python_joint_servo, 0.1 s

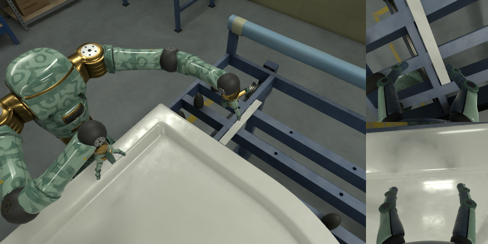R joints 87 24 -62 111 90 -115 -5, 356 -35 968, 0 0 -100, 0 100 0, 83, tips 0 -50 96, 0 49 97. L joints 87 50 -65 61 -120 99 -21, 509 392 924, 9 25 -96, 89 -45 -3, 54, tips 0 33 96, 0 -32 97. Torso joints 302. Camera 750 -131 1647, -40 42 -82, 76 65 -3
right.servo_j([1.513, 0.425, -1.083, 1.945, 1.566, -2.016, -0.091])
right.gripper.move(0.083)
right.move_thumb(0.000, -0.050, 0.096)
right.move_index(0.000, 0.049, 0.097)
left.servo_j([1.519, 0.864, -1.129, 1.066, -2.095, 1.727, -0.368])
left.gripper.move(0.054)
left.move_thumb(0.000, 0.033, 0.096)
left.move_index(0.000, -0.032, 0.097)
torso.move(0.302)

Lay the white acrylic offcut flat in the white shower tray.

right.servo_j([1.513, 0.424, -1.082, 1.946, 1.567, -2.016, -0.090])
left.servo_j([1.525, 0.765, -1.152, 0.855, -2.171, 1.643, -0.297])
left.gripper.move(0.043)
left.move_thumb(0.000, 0.032, 0.096)
left.move_index(0.000, -0.031, 0.097)
